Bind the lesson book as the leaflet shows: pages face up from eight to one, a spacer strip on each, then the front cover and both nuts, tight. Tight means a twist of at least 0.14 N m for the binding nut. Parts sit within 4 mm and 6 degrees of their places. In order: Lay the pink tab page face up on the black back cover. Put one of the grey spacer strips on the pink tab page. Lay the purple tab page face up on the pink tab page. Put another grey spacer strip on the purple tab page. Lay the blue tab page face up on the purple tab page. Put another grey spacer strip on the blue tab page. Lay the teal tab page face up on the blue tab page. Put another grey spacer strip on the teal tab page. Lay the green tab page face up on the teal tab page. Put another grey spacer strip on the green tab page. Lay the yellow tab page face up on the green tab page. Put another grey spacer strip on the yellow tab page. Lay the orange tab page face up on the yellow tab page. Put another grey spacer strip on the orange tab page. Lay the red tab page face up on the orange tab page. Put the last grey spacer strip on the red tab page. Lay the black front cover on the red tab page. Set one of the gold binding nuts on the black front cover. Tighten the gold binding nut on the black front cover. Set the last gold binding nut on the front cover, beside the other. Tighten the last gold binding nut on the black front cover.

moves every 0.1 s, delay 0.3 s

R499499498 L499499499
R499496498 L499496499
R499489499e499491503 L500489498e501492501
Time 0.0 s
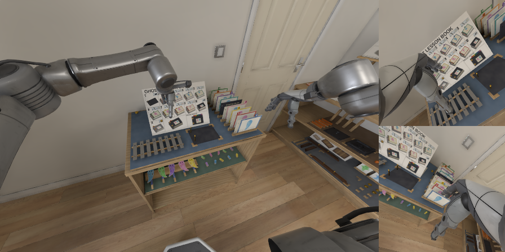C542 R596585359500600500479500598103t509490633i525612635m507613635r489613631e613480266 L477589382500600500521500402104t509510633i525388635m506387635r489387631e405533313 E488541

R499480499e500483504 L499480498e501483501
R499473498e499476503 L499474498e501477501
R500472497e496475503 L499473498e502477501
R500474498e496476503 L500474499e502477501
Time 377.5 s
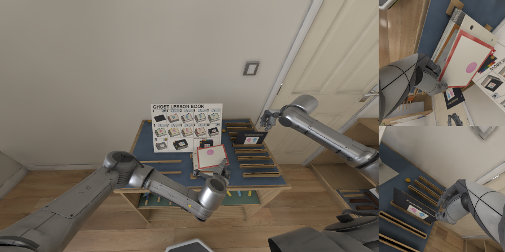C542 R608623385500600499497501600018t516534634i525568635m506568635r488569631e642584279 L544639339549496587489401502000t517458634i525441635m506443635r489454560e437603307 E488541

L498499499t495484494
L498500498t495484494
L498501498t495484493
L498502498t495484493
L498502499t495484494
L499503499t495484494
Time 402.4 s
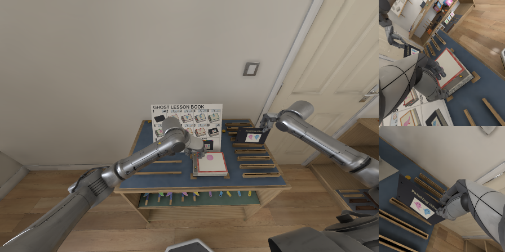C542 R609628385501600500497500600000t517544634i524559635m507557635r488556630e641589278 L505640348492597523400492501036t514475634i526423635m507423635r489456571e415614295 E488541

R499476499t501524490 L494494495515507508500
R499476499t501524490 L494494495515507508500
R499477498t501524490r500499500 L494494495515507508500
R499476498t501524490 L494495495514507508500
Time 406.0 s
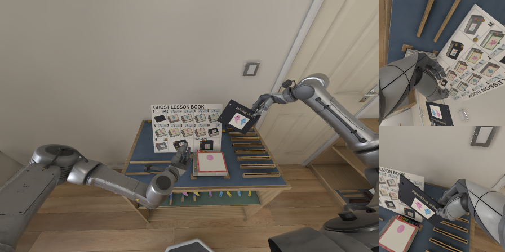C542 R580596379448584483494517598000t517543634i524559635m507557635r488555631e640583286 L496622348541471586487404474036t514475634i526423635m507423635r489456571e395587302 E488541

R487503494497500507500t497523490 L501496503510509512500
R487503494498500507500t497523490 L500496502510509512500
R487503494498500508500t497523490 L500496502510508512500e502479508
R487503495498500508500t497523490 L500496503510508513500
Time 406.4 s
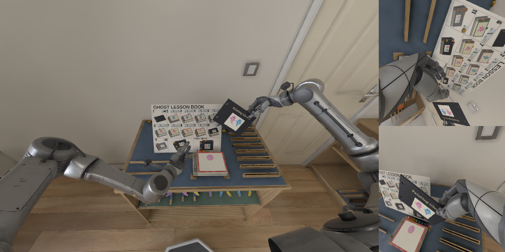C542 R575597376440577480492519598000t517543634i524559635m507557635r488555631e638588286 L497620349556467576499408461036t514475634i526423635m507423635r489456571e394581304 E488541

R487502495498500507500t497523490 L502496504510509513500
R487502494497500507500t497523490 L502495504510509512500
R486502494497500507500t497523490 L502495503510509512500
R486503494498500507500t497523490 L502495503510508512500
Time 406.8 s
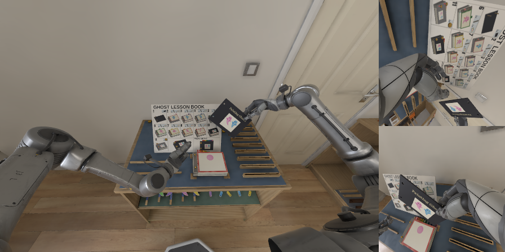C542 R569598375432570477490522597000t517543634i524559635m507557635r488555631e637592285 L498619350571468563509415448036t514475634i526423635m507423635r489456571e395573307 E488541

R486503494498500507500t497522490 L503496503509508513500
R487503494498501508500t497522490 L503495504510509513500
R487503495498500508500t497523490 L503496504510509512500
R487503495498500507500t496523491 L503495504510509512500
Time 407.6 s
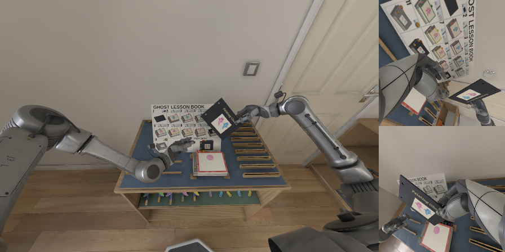C542 R558601371420553473485526596000t517543634i524559635m507556635r488555631e633602283 L502617352592483536519439423036t514475634i526423635m507423635r489456571e398558311 E488541

R489502495498500506500t496523490 L503496503508507510500e502491501
R490502496499500505500t496523490 L505496503507506509500
R492502496499501504500t496522490 L508498502505505507500
R493501496499501504500t496522490 L513498502503504505500
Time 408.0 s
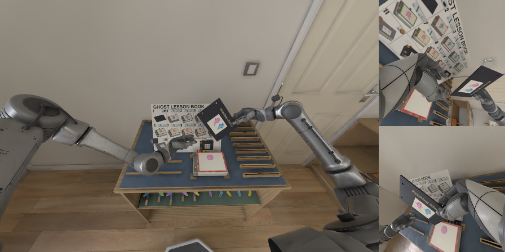C542 R553602369415544471483528595000t517543634i524559635m507556635r488555631e630606282 L504615354597496523519453414036t514475634i526423635m507423635r489456571e399551312 E488541

R495500497499500503500t496522490 L514498502502502503500
R496500498t496523491 L513499501
R497500498500500501500t496523491 L508500500
R498499498500500501500t495523491
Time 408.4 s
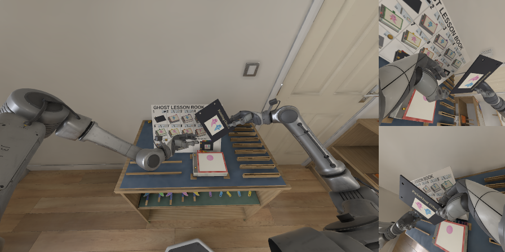C542 R549604368412538471482528594000t517543634i524559635m507556634r488555631e629610280 L508616355599505516517461409036t514475634i526423635m507423635r489456571e402548314 E488541

Rt495522491i499487495r501498499
Rt495522491
Rt495523491
Rt495523490i498489495r500499500 L502500499t500499500i500501500m499501500
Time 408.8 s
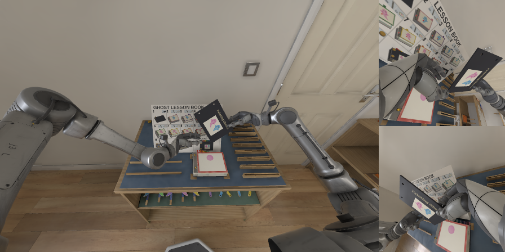C542 R548604367411536471481529594000t517543634i524559635m507556634r488555631e628611280 L512616355599506515517462409036t514475634i526423635m507423635r489456571e405549315 E488541

Rt495523490 L506501500499501499500
Rt495523490 L511502501499501498500m500501500
Rt495523491r500498499 L515503502498501497500t500495499i499502499m500502499r500500499
Rt495523491 L519504502t500499500i500501500m500501500r500500501
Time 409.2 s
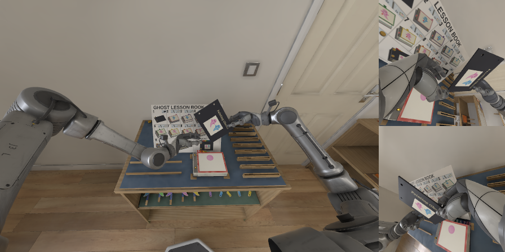C542 R548604367411536471481529594000t517543634i525558635m507556634r489555630e628611280 L512616355599506516517462409036t514475634i526423635m507423635r489456571e406549315 E488541

Rt495523491 L520503502498501498500r500500501
Rt495523490 L519502502t500497500i500502500m500502500r500500499
Rt495523490 L517501501t500499500i500502500r499500500e517504505
Rt495523490 L514500500i500501500m500501500r499500500
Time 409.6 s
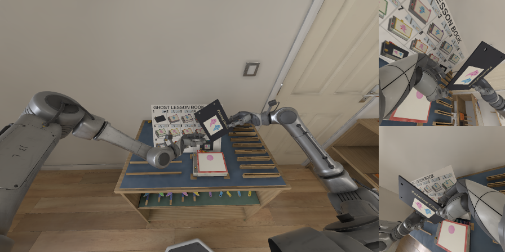C542 R548604367411536471481529594000t517543634i525558635m507556634r489555630e628611280 L518618357599503514514460410031t515472633i525426635m507425635r489456571e410553316 E488541

Rt495523490 L512499500t500496499i500502499m500502499r500500499
Rt495523490 L509498500t500499500i500502500m500502500r501500500
Rt495522490 L506498500i500500501m500501500
Rt495522490 L503499499t500496500i500502500m500502500r500500499
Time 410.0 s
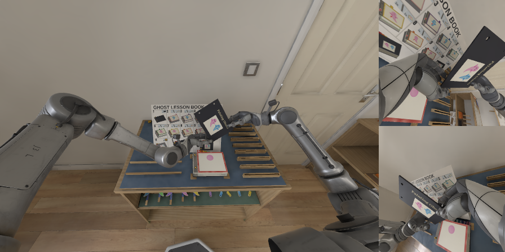C542 R548604367411536471481529594000t517543634i525559635m507556634r489555630e628611280 L525619358599502513513458410028t515471634i526427635m507426635r489456571e416554318 E488541

Rt495523491m499492496 L501499499t500500501i500501500m500502500r500500501
Rt495523491 Lt500499500i500502500m500501500r500500501
Rt495523491 Lt500495499i500504500m500503500r500500498
Rt495523490 Lt500501500i500500501m500500501r499500500
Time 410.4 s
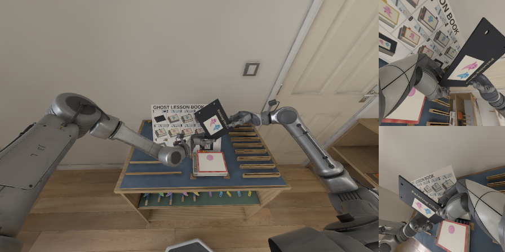C542 R548604367411536471481529594000t517543634i525558635m507556634r489555630e628611280 L528618358599502513513458410026t515470634i526428635m507428635r490456571e418554319 E488541

Rt495523490 Lt500499501i500502500m500502501r500500501
Rt495523490 Lt500499501i500505500m500504500
Rt495522491 Lt501496501i500506500m500506500
Rt495522491r500498499 Lt501495500i500506500m500505500
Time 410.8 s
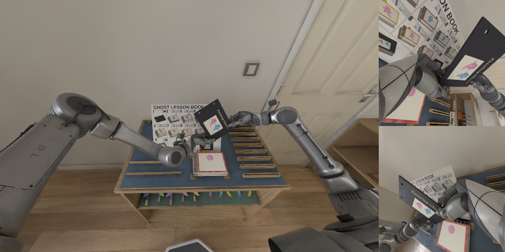C542 R548604367411536471481529594000t517543634i525558635m506556634r489555630e628611280 L529618358599502513513458410020t516467634i526431636m507430635r489457570e418554319 E488541

Rt495522491 Lt501494500i500506500m500505500
Rt495522491 Lt501494500i500506500m500505500
Rt495522491 Lt501495500i500506500m500505500
Rt495522491 Lt501495500i500503500m500505500
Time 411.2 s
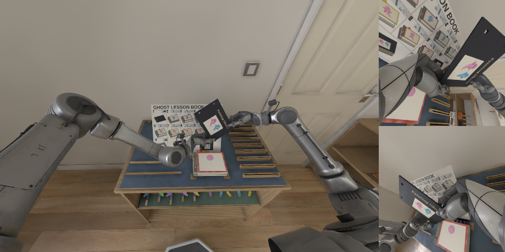C542 R548604367411536471481529594000t517543634i525558635m506556634r489555630e628611280 L529618358599502513513458410009t516463635i526438636m507436636r489456572e418554319 E488541

Rt495522491 Lt501496499i499504499m500502499
Rt495522491 Lt501488495i498507497m500504497r500500498
Rt495522491 Lt502482493i497510496m500507496r500500497
Rt495522491 Lt502480492i497510496m499507496r500500497
Rt495522491 Lt502481492i497511495m499508496r500500497
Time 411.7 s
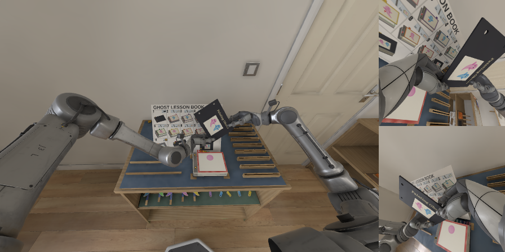C542 R548604367411536471481529594000t517543634i525558635m506556634r489555630e628611280 L528618358599502513513458410001t517459635i526442637m507442636r489456572e418554319 E488541

Rt497511496i499494498m500496498r500499500 Lt502481493r500500497
Rt500499500i500499500m500499500r500501500 Lt502481493r500500497
Ri500501500m500501500 Lt502481493i498511496r500500497
Rr500501500 Lt502481493r500499497
Rt500500499i500501500m500501500r500502500 Lt502481493r500499497
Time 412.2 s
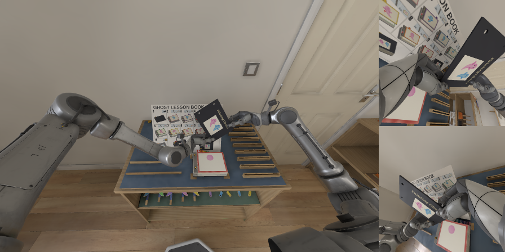C542 R548604367411536471481529594000t517542634i525559635m506556634r489555630e628611280 L529618358599502513513458410000t517458634i525443636m507442635r489456566e418554319 E488541

Ri500501500m500502500 Lt501481493r500499497
Rt499496500i500505500m500506500r500505500 Lt501481493r500499498
Rt499491500i500510499m500510500r500509500 Lt501481493
Rt499491500i500509500m500510500r500510500 Lt501481493r499498499
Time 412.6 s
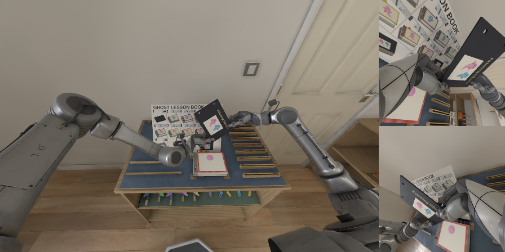C542 R548604367411536471481529594003t517540634i525561635m506558635r489556630e628611280 L529618358599502513513458410000t517457634i526443636m507442635r489455562e418555319 E488541

Rr500510501 Lt501481493
Rm500503501 Lt501481493m499507497
Lt501481493
Lt501481493
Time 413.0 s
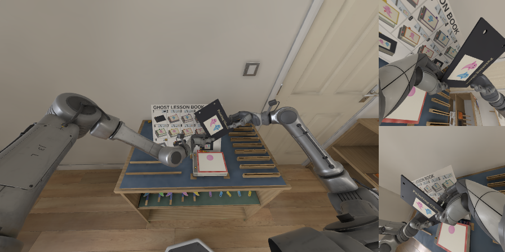C542 R548604367411536471481529594019t516533634i525569635m506567635r489565630e628611280 L529618358599502513513458410000t517457634i526443636m507442635r489454561e418554319 E488541

Lt501481492
Lt501481492
Lt501481493
Lt501481493
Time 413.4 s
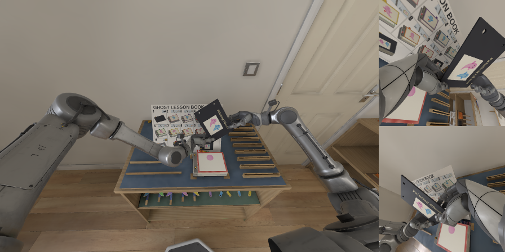C542 R548604367411536471481529594024t515530634i525571635m506570636r489571631e628611280 L529618358599502513513458410000t517457634i526442636m506442635r488453560e418554319 E488541

R500498499 L498500498t501481493i497512495
R504497500 L495502498t501481493
R508495501 L493504497499499499500t501481493
R513493503 L493504496498498498500t501481493
R517491505 L496503494496497497500t501481493
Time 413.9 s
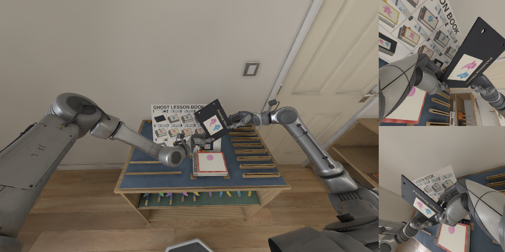C542 R548604367411536471481529594024t515530634i525571635m506570636r489571631e628611280 L528619358599502513513458410000t517457634i526442636m506442635r488453560e418555319 E488541

R521490506501499499500 L500502493495496496500t501481493
R523493508502498497500 L504500492494495495500t501481493
R523498511505496494500 L506500492493495494500t501481493
R520502512507494492500 L506501490491494493500t501481493
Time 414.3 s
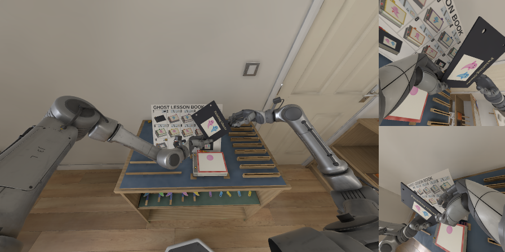C542 R554602369411536471481529594024t515530634i525571635m506570636r489571631e629609280 L526620357599501516514455412000t517458634i526443636m506442635r488453560e417557318 E488541

R516505512508493490500 L507501489490493492500t501481493
R515507511509493489500t499496500i499504500m500504500r500504500 L507500488490492492500t501481493
R515508511510492488500 L508500488489492491500t501481493
R516509512510492488500 L509501487489491491500t500481493
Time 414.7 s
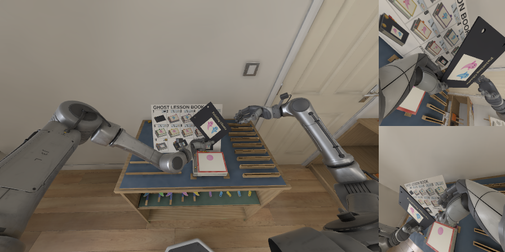C542 R562601373415542469478525594024t515530634i525571635m506570636r489571631e631604284 L528621355597496522516447417000t517458634i526443636m506442635r488453560e417561318 E488541

R515508512510491487500i500501500 L509501488489491491500t500481493
R515509512510491487500r500501500 L509501487489491491500t500481493m500506497
R515509512511492488500 L509500488489491490500t500481493e510515499
R513510513511492488500 L509500486488492490500t500481493
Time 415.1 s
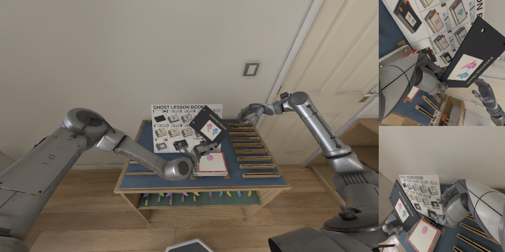C542 R570606379428560467470516594031t515527634i524575635m506574636r489575631e630600290 L532621351593488536518431430000t517458634i526443636m506442635r488453560e419567318 E488541

R511510514511492488500 L509499487488492491500t500481493
R507511515510491487500 L509500487488492491500t500481493
R502512517510491487500 L509500488489491491500t500481493
R497513520510492488500 L508500488489491491500t500481493
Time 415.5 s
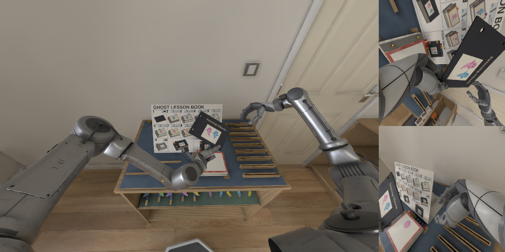C542 R577610384441574468462509592032t515526634i525575635m506574636r489576631e629596295 L535622348586483548516420443000t517458634i526443636m506442635r488453560e423573317 E488541

R492514523511492488500 L509500488489491491500t500481493
R489515525511492488500 L509500488489492491500t500481493
R487515526511492487500 L509499487489492491500t500481493
R485516526511492488500 L509500488489491491500t500481493
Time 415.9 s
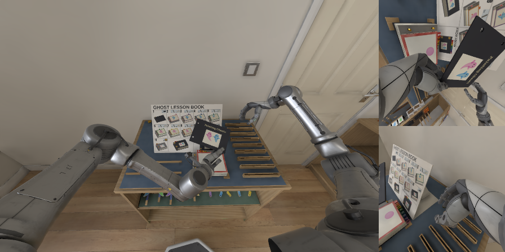C542 R580617393461588474450503587032t515526634i525575635m506574636r489576631e626594301 L538622343576482562510408461000t517457634i526443636m506442635r488453560e427581316 E488541

R484515525511492488500 L508502488489491491500t500481493
R484515524510492489500 L507505490489492492500t500481493
R486514523509493489500 L505508492490493493500t500481493
R485516520508494491500 L504511494491494493500t500481493
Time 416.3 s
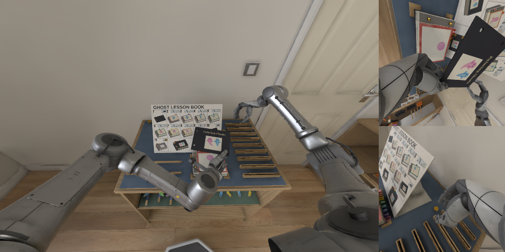C542 R576624404479596484440500580032t515526634i525575635m506574636r489576631e618594309 L542622339566484574502403477000t517457634i526443636m506442635r488453560e432589313 E488541

R484518516507495492500 L503514496492494493500t500481493
R484520510506496494500 L501515497493495494500t500481493
R485520505 L500515497494495496500t500481493i496513495
R487518501 L500514497495496496500t500481493
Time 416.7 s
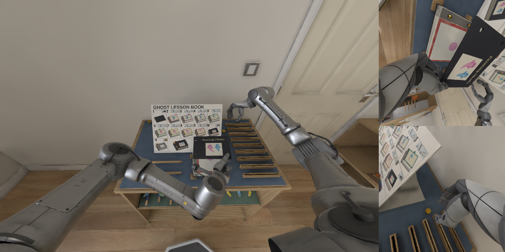C542 R572631415495600494432501573032t515526634i525575635m506574636r489576631e610595316 L544626337556489582492401491000t517457634i526443636m506442635r488453560e435597310 E488541

R488515500501500500500 L501512498496497497500t500481493
R491512499 L500509499497498498500t500482492
R493509498 L499506499497499498500t500482492
R495505498 L499504499t499482493
